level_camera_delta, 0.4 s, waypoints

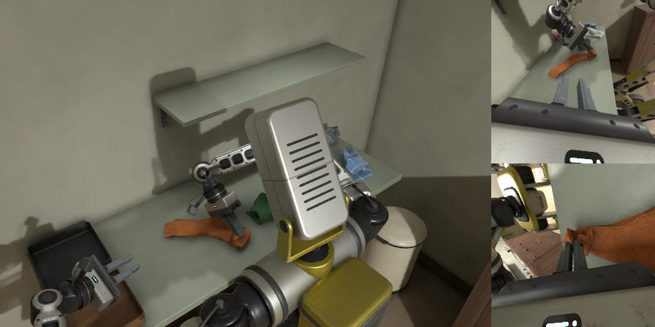R -20 868 814, 49 75 -43, -56 66 50, 5. L -277 776 625, 59 28 76, 65 40 -64, 17. Base. Camera 917, 0 60 80, 100 0 0

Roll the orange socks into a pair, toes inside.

R486514511488498486495 L500500500
